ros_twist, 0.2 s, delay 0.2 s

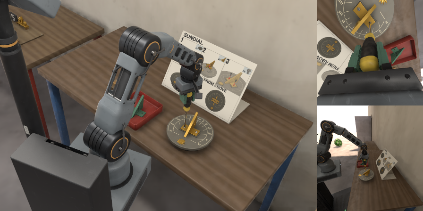R 475 -135 1054, 0 -1 -100, -77 64 -1, 29. Base. Camera -570 -413 1982, 69 27 -67, 39 -92 3

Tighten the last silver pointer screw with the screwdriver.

twist: {linear: {x: -0.004, y: 0.000, z: 0.001}, angular: {x: 0.02, y: 0.00, z: 1.98}}
gripper: {position: 0.000}
cmd_vel: {linear: {x: 0.000, y: 0.000}, angular: {z: 0.00}}
